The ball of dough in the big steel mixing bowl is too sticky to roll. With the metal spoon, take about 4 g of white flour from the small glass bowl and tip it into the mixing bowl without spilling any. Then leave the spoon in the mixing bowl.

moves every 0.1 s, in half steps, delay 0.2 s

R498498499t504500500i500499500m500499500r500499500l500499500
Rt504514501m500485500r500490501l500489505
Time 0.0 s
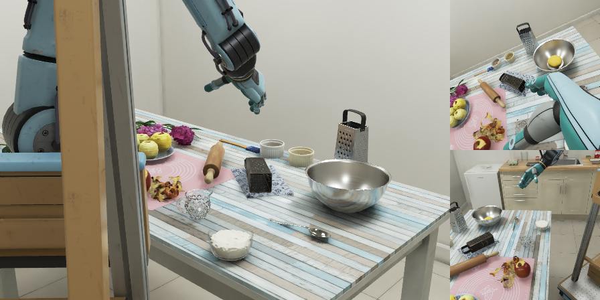C518 R505567562451555568587529539096t515488623i521606624m504606625r487607622l472604602e451461483

Rt502524503i501485504m500482501r499482503l498485507
Rt500532502i501482504m499486502r499482502l496484506
R499498497t500526500i501482503m499482498r500482500l497483504
Ri500485501m500482497r501485499l498483503
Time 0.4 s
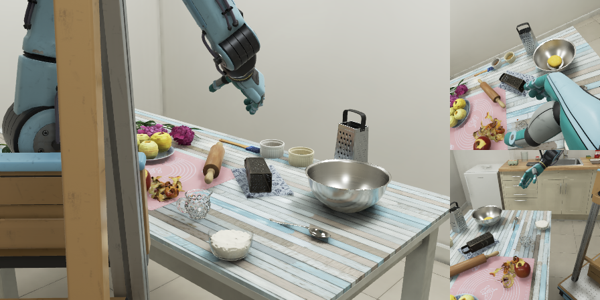C518 R505567562451555568587529539065t518511626i522592628m504589627r487590624l469589609e451461483

Ri499487500m501483496r501488498l501484501
Ri499489499m501484494l503485500
Ri499493499m501484494r500497499l505485498
Ri500494498m501485492l506486497
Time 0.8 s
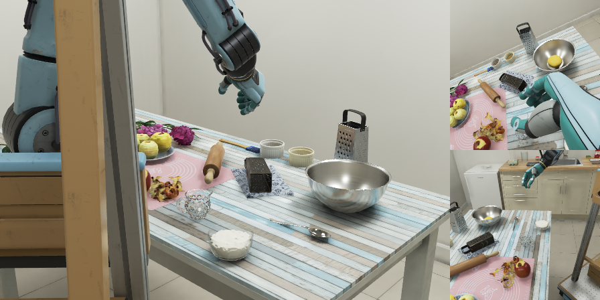C518 R505567562451555568587529539028t519527625i521574628m504567622r488573622l469567612e451461483

Ri500495498m501486491l506486496
Ri500495498m500487490l506487495
Ri500497499m500488490l505487494
Rm500489489l505488493
